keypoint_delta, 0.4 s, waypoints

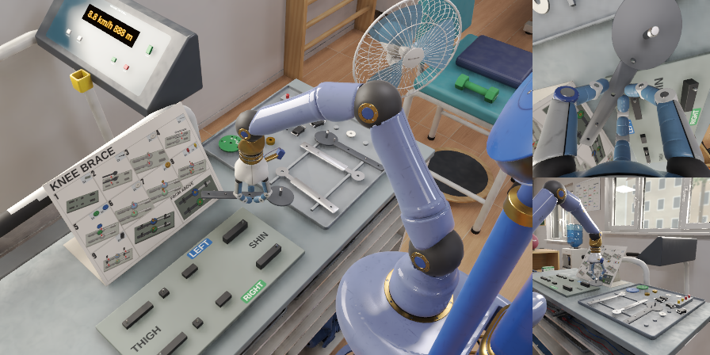R -29 1051 942, 0 100 0, 7 0 -100, 19, tips 0 -28 147, 13 7 143, -7 8 144. Base. Camera 1138, 1 72 69, 100 -1 0

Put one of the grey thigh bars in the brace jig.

R394503393491501481510500518t500522490i501489498m499484496 B500500500
